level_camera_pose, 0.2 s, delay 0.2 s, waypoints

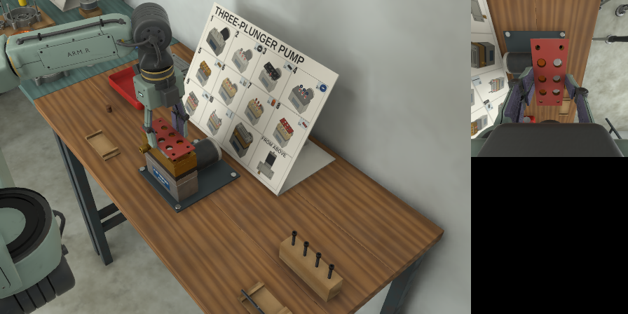R -153 673 784, 0 100 0, -78 0 -62, 55. Base. Camera 826, -1 69 72, 100 1 0
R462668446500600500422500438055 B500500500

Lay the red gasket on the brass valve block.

R462670446500600500421500439045
